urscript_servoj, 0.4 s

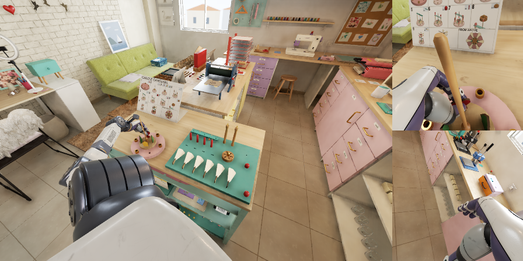R joints 102 40 -82 118 -112 102 -90, 514 -137 423, 0 0 -100, 96 -29 0, 96, tips 15 -12 123, 21 106 124, 4 106 125, -13 107 122, -28 104 102. L joints -28 47 52 60 78 -46 1, 282 795 89, 40 -24 -88, -49 -87 1, 0, tips 14 -38 124, 23 -51 125, 7 -53 125, -10 -42 56, -22 -41 51. Torso joints 822. Head 51 42. Camera 103 65 720, 47 58 -67, 77 -63 0
servoj([1.7785, 0.6954, -1.4321, 2.0640, -1.9570, 1.7758, -1.5643]) # right
rq_move(0) # right
set_thumb([0.015, -0.012, 0.123]) # right
set_index([0.021, 0.106, 0.124]) # right
set_middle([0.004, 0.106, 0.125]) # right
set_ring([-0.013, 0.107, 0.122]) # right
set_little([-0.028, 0.104, 0.102]) # right
servoj([-0.4870, 0.8258, 0.9013, 1.0492, 1.3616, -0.8057, 0.0227]) # left
rq_move(255) # left
set_thumb([0.014, -0.038, 0.124]) # left
set_index([0.023, -0.051, 0.125]) # left
set_middle([0.007, -0.053, 0.125]) # left
set_ring([-0.010, -0.042, 0.056]) # left
set_little([-0.022, -0.041, 0.051]) # left
set_torso([0.822])
set_head([0.8861, 0.7334])

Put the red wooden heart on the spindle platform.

servoj([1.7792, 0.6949, -1.4317, 2.0628, -1.9563, 1.7761, -1.5651]) # right
servoj([-0.4978, 0.8277, 0.8804, 1.0463, 1.3761, -0.7796, 0.0323]) # left
set_thumb([0.016, -0.052, 0.119]) # left
set_index([0.022, -0.043, 0.122]) # left
set_middle([0.006, -0.048, 0.122]) # left
set_ring([-0.011, -0.042, 0.057]) # left
set_little([-0.021, -0.041, 0.051]) # left
